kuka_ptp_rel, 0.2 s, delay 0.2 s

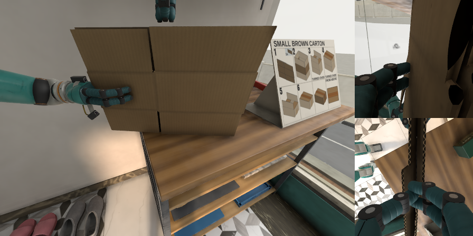R joints 108 30 -66 69 98 -103 67, 501 3 304, 0 0 -100, 100 -6 0, 0, tips 0 -2 143, 12 0 145, -12 1 144. L joints 69 50 -86 57 12 75 -32, 523 115 140, -6 -100 0, 100 -6 0, 4, tips 0 10 145, 12 -11 146, -12 -12 146. Torso joints 480. Base. Head -3 32. Camera 197 -5 256, 85 -4 -53, -5 -100 0

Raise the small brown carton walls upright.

R: PTP_REL {A1 -0.85, A2 0.05, A3 -0.19, A4 0.77, A5 -0.50, A6 0.65, A7 0.32}
L: GRIP(0.0)
